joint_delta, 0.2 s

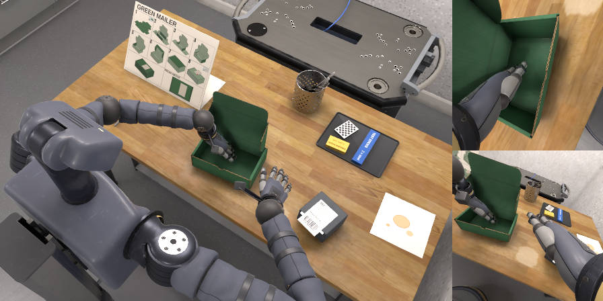R joints 74 84 -95 134 46 -39 73, 424 -237 941, 2 37 -93, 100 4 3, 30, tips 56 104 75, 27 143 97, 4 153 102, -17 145 97, -40 123 85. L joints 58 17 -79 79 55 -75 27, 513 28 789, -36 24 -90, -75 50 43, 28, tips 55 -104 74, 27 -144 97, 5 -151 105, -18 -145 98, -40 -123 86. Torso joints 708. Base. Camera -102 -491 2063, 45 32 -83, 59 -81 0

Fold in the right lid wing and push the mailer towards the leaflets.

R475519491488385525456499t500500500i500500501m500500500r500500500l500499499 L518443507378529504431503t500500500i500501500m497495493r500500499l500500500 B500500500
